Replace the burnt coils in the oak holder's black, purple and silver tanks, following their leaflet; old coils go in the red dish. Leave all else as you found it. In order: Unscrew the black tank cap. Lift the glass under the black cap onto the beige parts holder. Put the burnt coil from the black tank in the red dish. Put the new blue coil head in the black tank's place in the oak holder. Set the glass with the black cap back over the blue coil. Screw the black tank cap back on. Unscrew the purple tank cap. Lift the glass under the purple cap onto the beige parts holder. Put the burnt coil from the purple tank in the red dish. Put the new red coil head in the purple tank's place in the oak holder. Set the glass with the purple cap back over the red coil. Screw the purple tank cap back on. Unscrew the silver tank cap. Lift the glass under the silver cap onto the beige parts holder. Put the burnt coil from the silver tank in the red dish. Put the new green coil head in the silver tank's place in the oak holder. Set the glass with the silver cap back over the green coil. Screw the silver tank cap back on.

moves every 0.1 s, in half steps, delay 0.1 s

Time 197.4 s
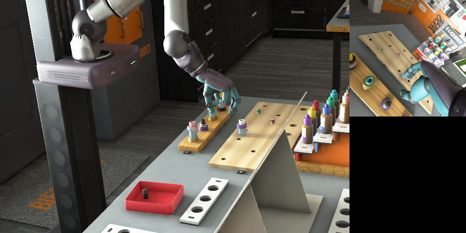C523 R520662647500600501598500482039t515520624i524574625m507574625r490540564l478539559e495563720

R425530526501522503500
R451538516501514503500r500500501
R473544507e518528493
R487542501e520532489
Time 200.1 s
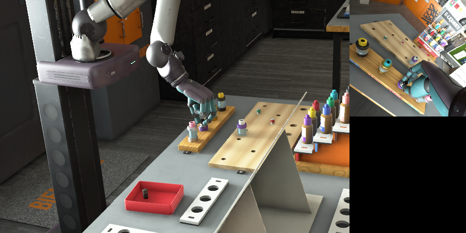C523 R508671651499600502595501469007t515535624i524557626m506557625r490540566l478539560e496565722

Ri499494498r500500497l501501497
R496488500r500500497l501501497
R495470502i498494498r500500497
R489448495501502498500i498492498m500495498r500500497l500500498
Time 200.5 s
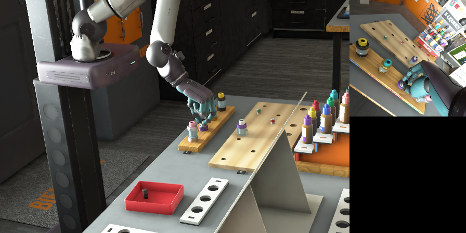C523 R508671651499600502595501469003t515538623i524557625m506555624r490540562l479540556e496564722

R480432482501506498500m500497499r500500497l500500498
R458434453500516500500l500500498e476466489
R431452419500526500500r500501497l500501498e488486458
R410474388500536500500e500508426
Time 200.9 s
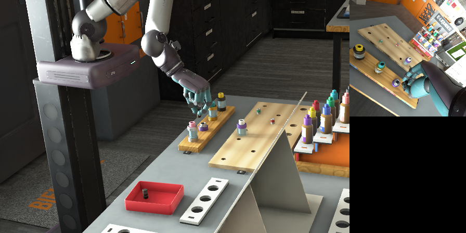C523 R504661648500600502594501465003t514538623i524556626m506554624r490540559l479540553e492558723

R395492368500542500500e505522399
R394500354500546500500t502508498r499501499l500501499e504532388
R401504344500548500500e500540382
R417504336500550500500e497548383
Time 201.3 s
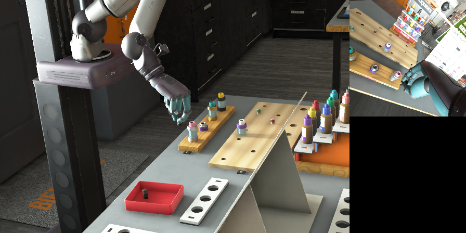C523 R489660627500600502583501445003t515537623i524556626m506554624r490542556l478542552e492560710

R434504328500550500500m500498499r500502499l500500499e495554388
R451504325498550499500t501507498i499494498
R464508324498550499500m500499500
R474508327498548499500t501505499i499495498
